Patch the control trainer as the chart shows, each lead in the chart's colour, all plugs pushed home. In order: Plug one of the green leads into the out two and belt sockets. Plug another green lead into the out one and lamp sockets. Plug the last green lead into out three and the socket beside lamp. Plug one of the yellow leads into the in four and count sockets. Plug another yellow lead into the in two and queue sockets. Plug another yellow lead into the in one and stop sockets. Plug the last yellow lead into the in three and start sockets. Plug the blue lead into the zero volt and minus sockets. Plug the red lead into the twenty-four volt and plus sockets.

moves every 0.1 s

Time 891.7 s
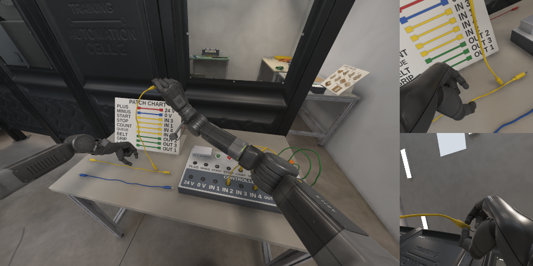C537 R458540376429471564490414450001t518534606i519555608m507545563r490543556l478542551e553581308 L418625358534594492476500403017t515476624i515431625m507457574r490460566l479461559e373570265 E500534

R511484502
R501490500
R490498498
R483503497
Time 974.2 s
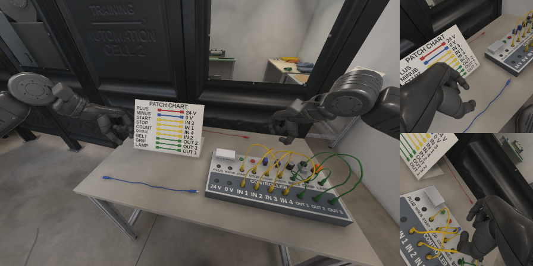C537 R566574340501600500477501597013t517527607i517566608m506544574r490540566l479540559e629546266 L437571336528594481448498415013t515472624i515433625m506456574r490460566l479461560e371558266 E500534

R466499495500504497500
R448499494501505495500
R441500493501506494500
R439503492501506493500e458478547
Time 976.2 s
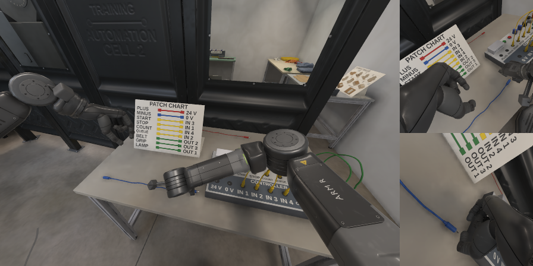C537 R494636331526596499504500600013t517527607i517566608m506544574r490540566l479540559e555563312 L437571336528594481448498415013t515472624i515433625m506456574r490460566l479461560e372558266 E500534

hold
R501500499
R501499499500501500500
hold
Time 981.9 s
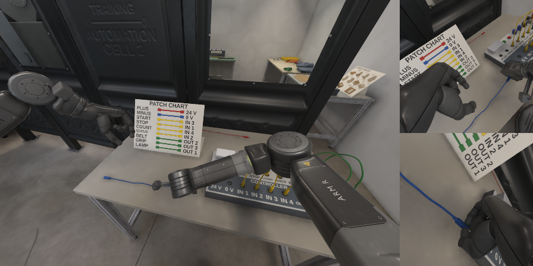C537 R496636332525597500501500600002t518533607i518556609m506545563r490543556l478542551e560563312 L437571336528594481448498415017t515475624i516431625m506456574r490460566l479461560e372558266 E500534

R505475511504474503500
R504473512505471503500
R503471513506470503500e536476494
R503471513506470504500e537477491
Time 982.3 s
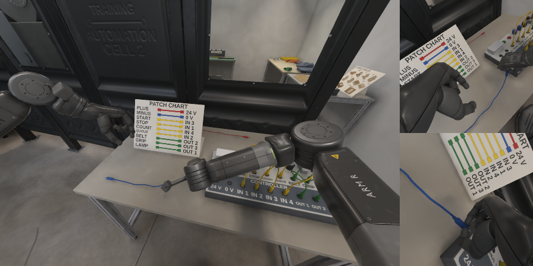C537 R497626337519597514465493594002t518533607i518556609m506545563r490543556l478542551e572554311 L437571336528594481448498415017t515475624i516431625m506456574r490460566l479461560e372558266 E500534

R503471513507470503500e537479489
R503470513508471503500e537481487
R502471512510471504500e534485486
R502471512510472504500
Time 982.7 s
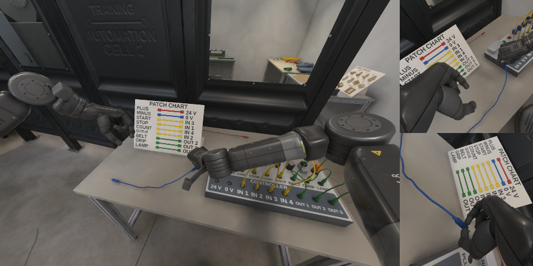C537 R497615343507595530433482572002t518533607i518556609m506545563r490543556l478542551e586547306 L437571336528594481448498415017t515475624i516431625m506456574r490460566l479461560e372558266 E500534

R502470511511471505500
R502470511511472505500
R502471510511472507500
R502470510511472508500
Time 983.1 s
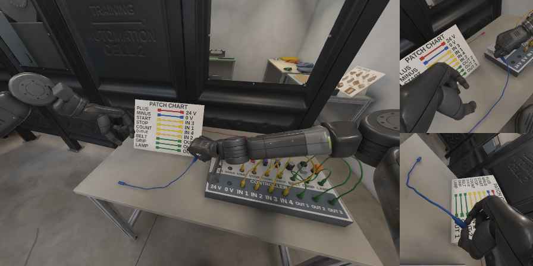C537 R497605348490591541415471543002t518533607i518556609m506545563r490543556l478542551e596542301 L437571336528594481448498415017t515475624i516431625m506456574r490460566l479461560e371558266 E500534

R503470510512473510500
R503470509511475512500
R504470508511476514500
R504470507511476516500
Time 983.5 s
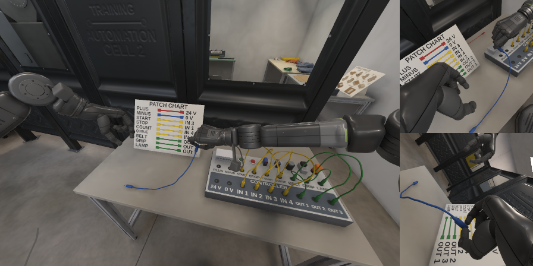C537 R496592352459579546412453502002t518533607i518556609m506545563r490543556l478542551e601537296 L437571336528594481448498415017t515475624i516431625m506456574r490460566l479461560e371558266 E500534

R506471506510478518500
R507470506509480520500
R508470506509484522500
R509470506509486523500
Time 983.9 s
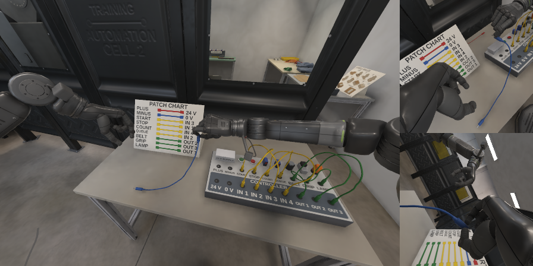C537 R497582355433562541426437476002t518533607i518556609m506545563r490543556l478542551e603544296 L437571336528594481448498415017t515475624i516431625m506456574r490460566l479461560e371558265 E500534

R510471506509489524500
R511471506508491525500
R511472506508494525500
R512472506508496525500
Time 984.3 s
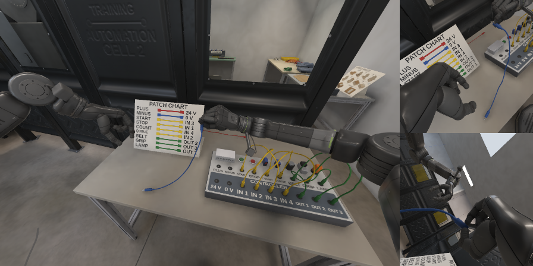C537 R501568358411529536457420457002t518533607i518556609m506545563r490543556l478542551e603555298 L437571336528594481448498415017t515475624i516431625m506456574r490460566l479461560e371558265 E500534

R512474505509499525500
R512475504510500525500
R509471501510501524500
R507465498511501523500
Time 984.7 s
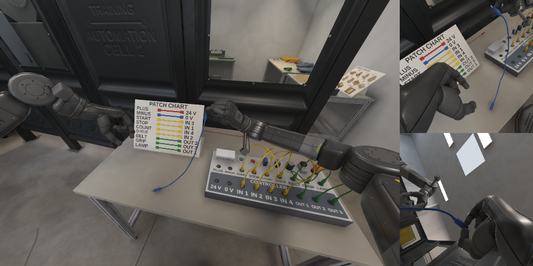C537 R505557359407495536484417447002t518533607i518556609m506545563r490543556l478542551e600566299 L437571336528594481448498415017t515475624i516431625m506456574r490460566l479461560e371558265 E500534

R505463497511501521500
R504465496510501518500e488507507 L502501499
R502469497506501512500e492499505 L508511504
R501472498e498492503 L515523510500502500500
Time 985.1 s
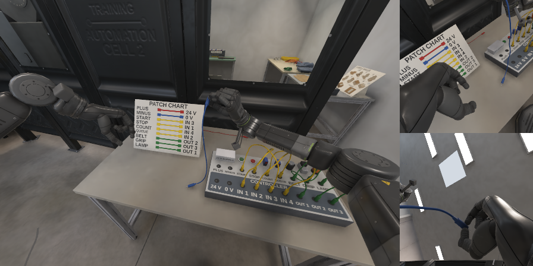C537 R506543359412469535502422437002t518533607i518556609m506545563r490543556l478542551e597568301 L437573336528594481448498415017t515475624i516431625m506456574r490460566l479461560e372558266 E500534

R501475499 L523534515501503500500
R500479500 L527541518501503500500
R493484502 L529543519501503500500
R484490504 L529545519500504500500
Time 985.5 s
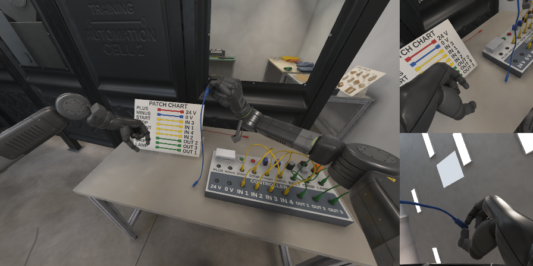C537 R505534359412468535503423437002t518533607i518556609m506545563r490543556l478542551e596565301 L446587343527594480444499417017t515475624i516431625m506456574r490460566l479461560e375564272 E500534

R474494507 L528545519500504499500
R469495508 L528545519501503499500e519518521
R466496509 L528544520501503500500e521516521
R466497509 L528544519501503500500
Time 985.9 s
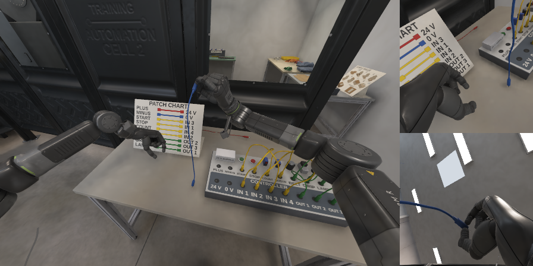C537 R494533362412468535503422437002t518533607i518556609m506545563r490543556l478542551e587565306 L457605351527594479440499420017t515475624i516431625m506456574r490460566l479461560e383571281 E500534

R468498509 L528544519501503500500
R474500508 L527543518501503500500
R479499505 L523536515501503500500
R485499503 L518526511
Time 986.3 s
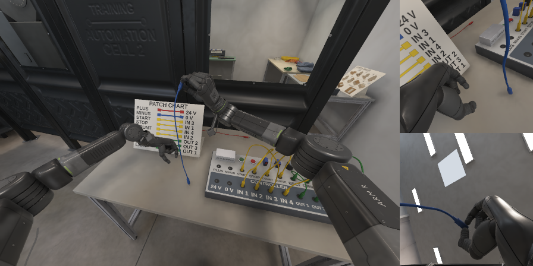C537 R484533365412468535503423437002t518533607i518556609m506545563r490543556l478542551e576565309 L466620358526594478437499422017t515475624i516431625m506456574r490460566l479461560e393579288 E500534

R492498501 L510514505
L505504502501500500500
hold
R501499498
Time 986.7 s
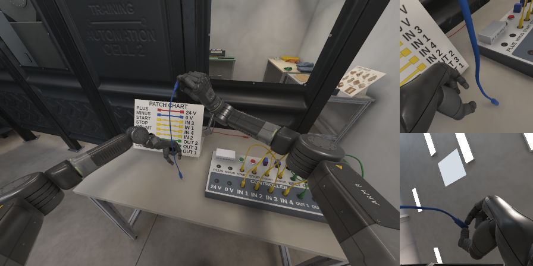C537 R480533366412468535503423437002t518533607i518556609m506545563r490543556l478542551e573565310 L470626360526594478436500423017t515475624i516431625m506456574r490460566l479461560e396581289 E500534

hold
hold
hold
hold
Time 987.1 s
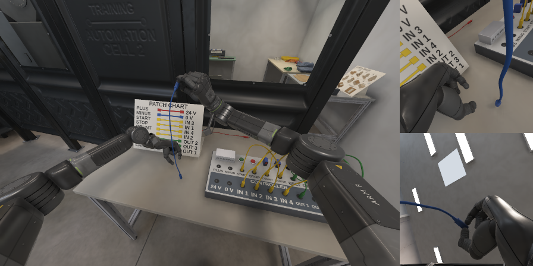C537 R480533366412468535503422437002t518533607i518556609m506545563r490543556l478542551e573565310 L470626360526594478436500423017t515475624i516431625m506456574r490460566l479461560e396581289 E500534

hold
hold
hold
hold
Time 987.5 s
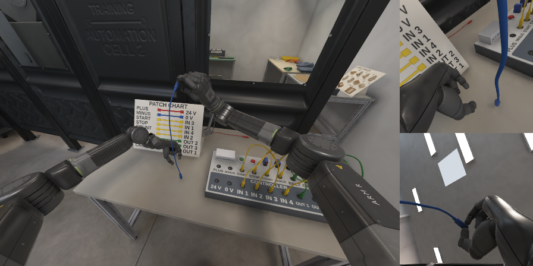C537 R480533366412468535503422437002t518533607i518556609m506545563r490543556l478542551e573565310 L470626360526594478436500423017t515475624i516431625m506456574r490460566l479461560e396581289 E500534

hold
hold
hold
Rt500517489
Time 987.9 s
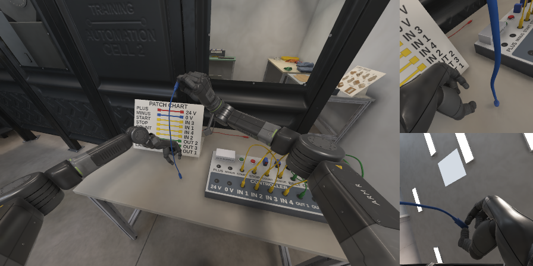C537 R480533366412468535503422437002t518533607i518556609m506545563r490543556l478542551e573565310 L470626360526594478436500423017t515475624i516431625m506456574r490460566l479461560e396581289 E500534

L500501493502500499500t500495500i500504500
L499504482505500496500
L501509471508500493500
L505512467508500493500
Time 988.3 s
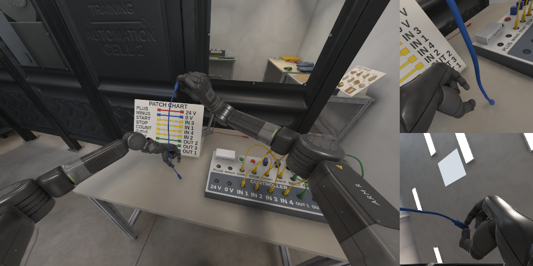C537 R480533366412468535503422437002t516534607i518556609m506545563r490543556l478542551e573565310 L469628355530594484436507423011t515471624i516434625m506456574r490460566l479461560e390584284 E500534

L510514470506500494500t501490497i501510497m500500498r500500498l500500498e485509480
L514512478503500497500t500501500i499500500m501500500r501500500l500501500
L514508487t500493498i500508498m500500499r500500499l500500499
L509503494t499505502i499496502m500500501r500500501l500500501
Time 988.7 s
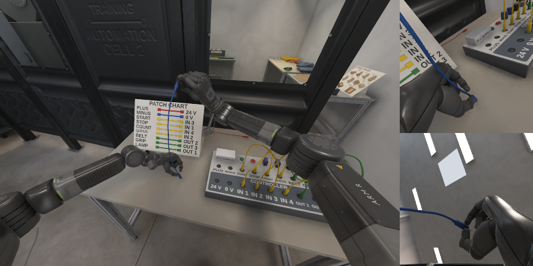C537 R480533366412468535503422437002t516534607i518556609m506545563r490543556l478542551e573565310 L474632347535593489437515424005t516468623i516438624m506456573r490460566l479461559e387586279 E500534

Lt500498500i500502500
Lt499504501i499496501
hold
L500499499t500500501i500500501
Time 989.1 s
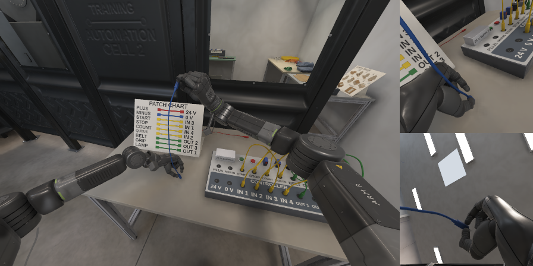C537 R480533366412468535503422437002t516534607i518556609m506545563r490543556l478542551e573565310 L475633346535593489437515424007t515469624i515437625m506456574r490460566l478461560e387586279 E500534

L498500499500500495500t500496500i500504500
L496501499500500491500
L495501499500500492500t500495500i501506500
Lt500496500
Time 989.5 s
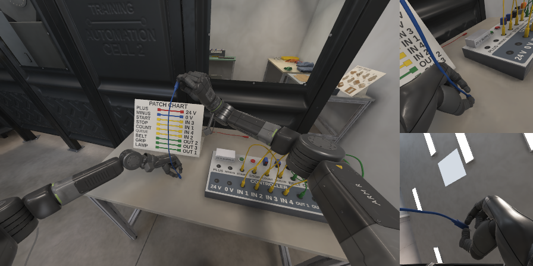C537 R480533366412468535503422437002t516534607i518556609m506545563r490543556l478542551e573565310 L474633346543590489438520424001t515465624i516441625m506456574r490460566l478461560e386588276 E500534

Rt503516490 Li501504500
Lt500496500i500506500
Lt500496500
Lt500499500i500502499
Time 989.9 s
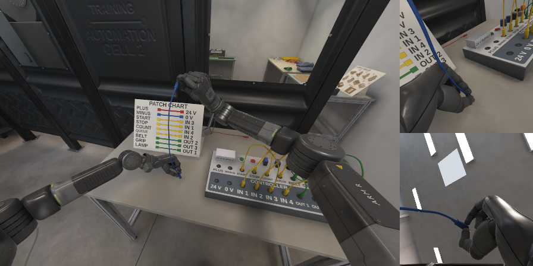C537 R480533366412468535503422437002t517534607i518556609m506545563r490543556l478542551e573565310 L473633346543589489438520424000t515462625i516445626m506456574r490460566l478461560e386588276 E500534

Lt501495498i501505497m500500499r500500499l501500499
Lt501494497i501506497m500500497r500500497l501500497
Lt501490497i502509497
Lt500493499i501506499
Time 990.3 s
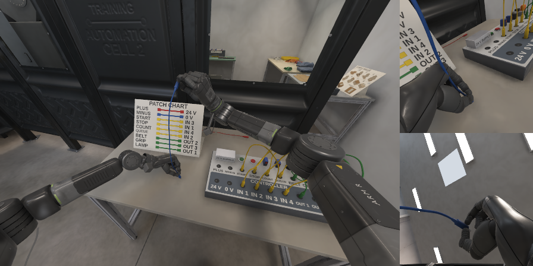C537 R480533366412468535503422437002t517534607i518556609m506545563r490543556l478542551e573565310 L473633346543589489438520424000t515460623i517449625m506456572r490460564l479461558e386588276 E500534

Lt500500501i500499500m500501500r500500501l500500501
Lt500508500i499491500m500500502r500500502
Lt500511500i498487500m500500503l500500502
Lr500500502l500500502
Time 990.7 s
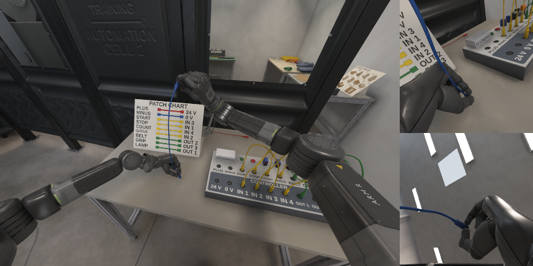C537 R480533366412468535503422437002t517534607i518556609m506545563r490543556l478542551e573565310 L473633346543589489438520424000t515465624i516443626m506456573r490460565l479461558e386588276 E500534

hold
hold
hold
hold
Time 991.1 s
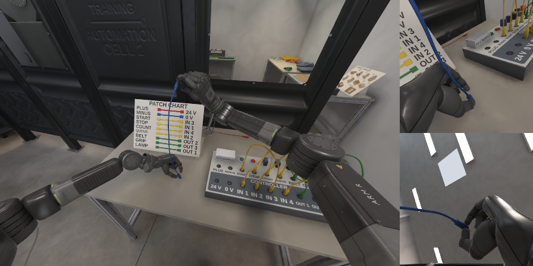C537 R480533366412468535503422437002t517534607i518556609m506545563r490543556l478542551e573565310 L473633346543589489438520424009t515470624i515437626m506456574r490460566l479461560e386588276 E500534

hold
L499499500t500496500i501504500
L498499501t500495500i501505500
L498499501i501505500
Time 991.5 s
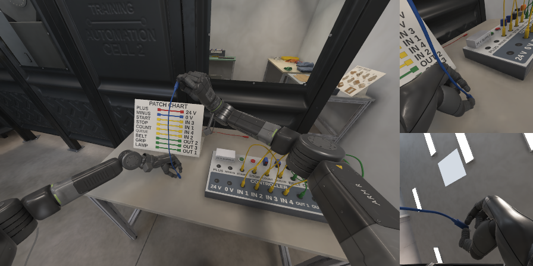C537 R480533366412468535503422437002t517534607i518556609m506545563r490543556l478542551e573565310 L473633346543589489438520424006t515468624i516438626m506456574r490460566l479461560e386589276 E500534

Lt500496500i500506500
Lt500496500i500505500
Lt500496500i500506500
Lt500496500i501506499
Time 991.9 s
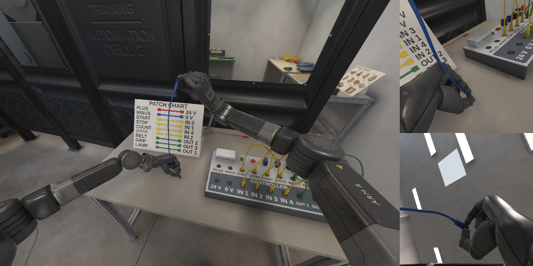C537 R480533366412468535503422437002t517534607i518556609m506545563r490543556l478542551e573565310 L473633347543589489438520424000t515463624i516444626m506456574r490460566l479461560e386589276 E500534

Lt500498499i501504498
Lt500493498i501507497m500500498r500500498l500500498
Lt501488496i502512496m500500497r500500497l501500497
Lm500500497
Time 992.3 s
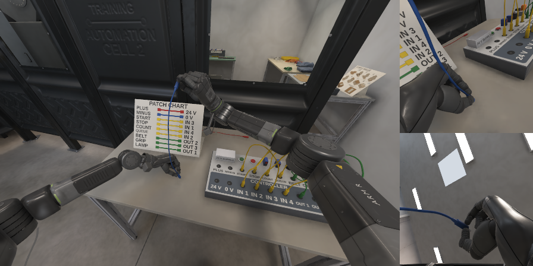C537 R480533366412468535503422437002t517534607i518556609m506545563r490543556l478542551e573565310 L473633347543589489438520424000t515462624i516446625m506456573r490460565l479461558e386589276 E500534

Lt501490497i502510497
Lt501497499i500501499m500500501r500500501l500500501
Lt500505500i498492500m500500503r500500502l500500502
Lt500508500i498489500
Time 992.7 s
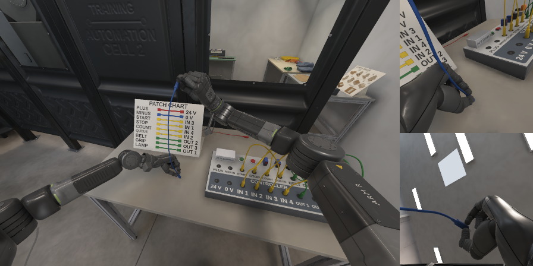C537 R480533366412468535503422437002t517534607i518556609m506545563r490543556l478542551e573565310 L473633347543589489438520424000t515463624i516445626m506456572r490460565l479461558e386589276 E500534

Lt500509500i498489499r500500502l500500502
Lt500505500i499494500l500500501
hold
hold
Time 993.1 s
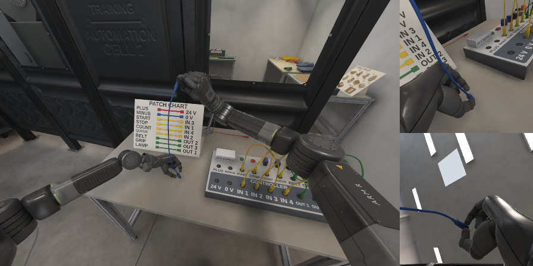C537 R480533366412468535503422437002t517534607i518556609m506545563r490543556l478542551e573565310 L473633346543589489438520424010t515471624i515436625m506456574r490460566l479461560e386589276 E500534

hold
hold
L500499500498500498500
L499499501497500496500
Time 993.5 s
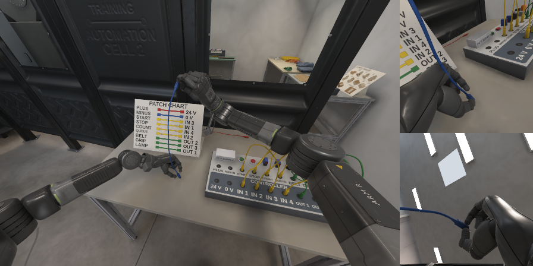C537 R480533366412468535503422437002t517534607i518556609m506545563r490543556l478542551e573565310 L473633347544589488438520424010t515471624i515436626m506456574r490460566l479461560e386589276 E500534

L498499501497500495500
L498499501497500495500
Rt504516490i504483488
hold
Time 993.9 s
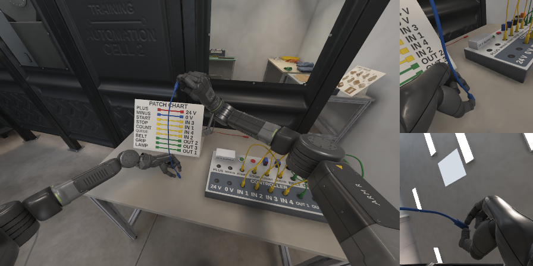C537 R480533366412468535503422437002t517534607i518556609m506545563r490543556l478542551e573565310 L472633347549586484440521423010t515471624i515436626m506456574r490460566l479461560e386590275 E500534

hold
hold
hold
L503499498503500502500
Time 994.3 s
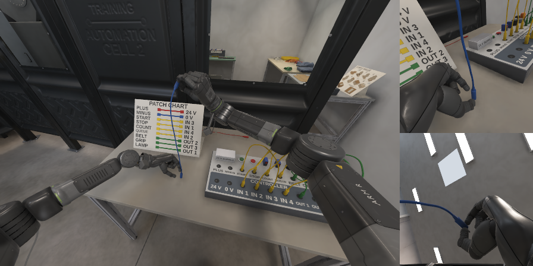C537 R480533366412468535503422437002t519533607i518555609m506545563r490543556l478542551e573565310 L472633347549586484440521423010t515471624i515436626m506456574r490460566l479461560e386590275 E500534

L506499497506500504500
L507498496508499506500
L506498496508499505500
L504498497
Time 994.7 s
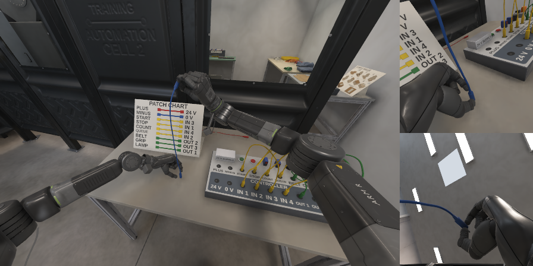C537 R480533366412468535503422437002t519533607i518555609m506545563r490543556l478542551e573565310 L474633346544589492439524424010t515471624i515436626m506456574r490460566l479461560e385589275 E500534

hold
hold
hold
L504498500501500505500
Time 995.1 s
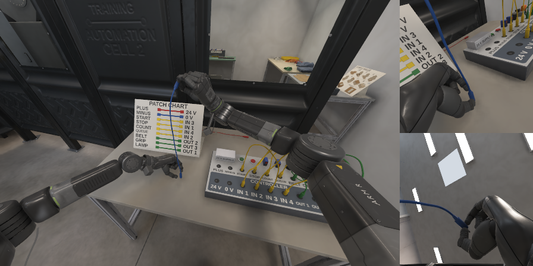C537 R480533366412468535503422437002t519533607i518555609m506545563r490543556l478542551e573565310 L474633346543590494439524425010t515471624i515436626m506456574r490460566l479461560e385589275 E500534

L506497500502500509500
L508497500502500511500
Rt500517490 L507497500501500510500
hold
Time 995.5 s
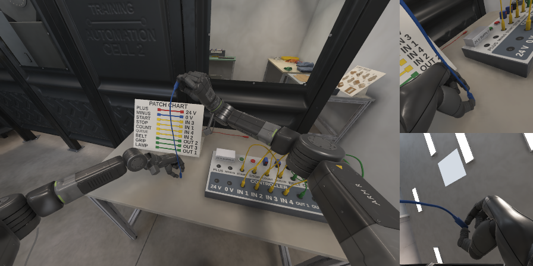C537 R480533366412468535503422437002t519533607i518555609m506545563r490543556l478542551e573565310 L476633347532595495436518425010t515471624i515436626m506456574r490460566l479461560e387587279 E500534

L502498500501500503500
hold
hold
hold
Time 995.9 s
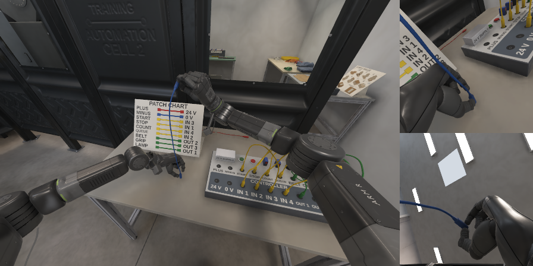C537 R480533366412468535503422437002t518533607i518555609m506545563r490543556l478542551e573565310 L476633347530595496436517425010t515471624i515436626m506456574r490460566l479461560e387586279 E500534

hold
hold
L502498499
hold
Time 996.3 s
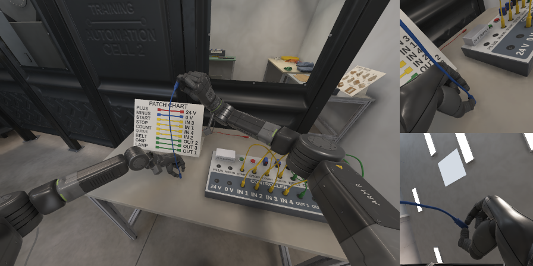C537 R480533366412468535503422437002t518533607i518555609m506545563r490543556l478542551e573565310 L476633347530595496436517425010t515471624i515436626m506456574r490460566l479461560e387586279 E500534

hold
hold
L500499499t500497500i500503500e499496501
L499499499t500495500i501505500
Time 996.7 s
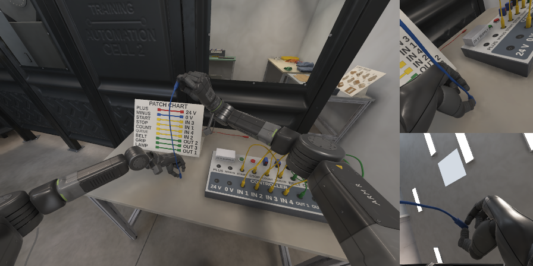C537 R480533366412468535503422437002t518533607i518555609m506545563r490543556l478542551e573565310 L476633347530595496436517425009t515470624i515436626m506456574r490460566l479461560e388586279 E500534

Lt500495500i501506500
Lt500495500i501506500
Lt500496500i500506500
Lt500496500i500506500
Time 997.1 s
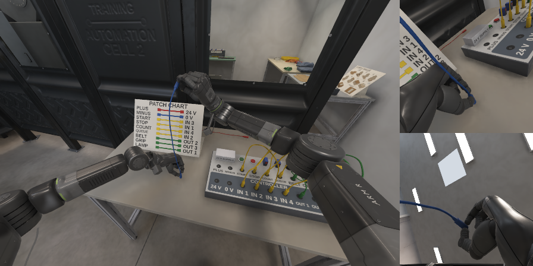C537 R480533366412468535503422437002t518533607i518555609m506545563r490543556l478542551e573565310 L476633347530595496436517425000t515464624i516443626m506456574r490460566l479461560e387585280 E500534

Lt500496500i501506500
Lt500497499i501504498r500500499
Lt501491497i502510496m500500498r500499498l500500498
Lt501486496i502515495m500500497r500500497
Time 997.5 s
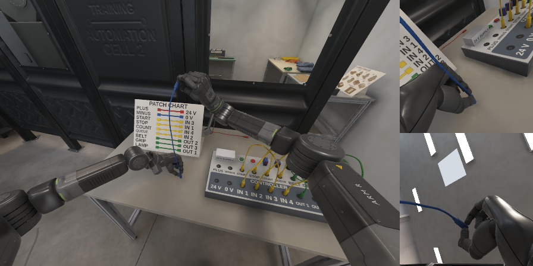C537 R480533366412468535503422437002t518533607i518555609m506545563r490543556l478542551e573565310 L476632347530595496436517425000t515464625i516446626m506456574r490460566l479461560e387585280 E500534

Lm500500497r500500497l501500497
Lt501486496m500500497r500500497
R503494503 L501493499m500500497r500500497l501499497
R507484512501500500500 L501479499t501484495i502514495m500500497r500500497
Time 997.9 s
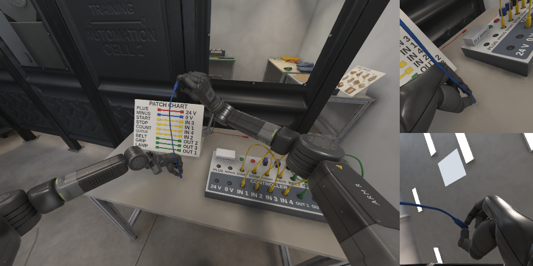C537 R481532367412468535503422437002t518533607i518555609m506545563r490543556l478542551e573565310 L476632347530595496436517425000t515464625i516447626m506456570r490460562l479461556e387585280 E500534

R514474518e490480503 L505464499500501500500m500500497r500500497l500500498
R521466515 L512455497499502500500m500500497r500500497l500500498
R530466508 L523458494498504501500
R540472502 L535464492497506501500m500500497r499499498l500499498
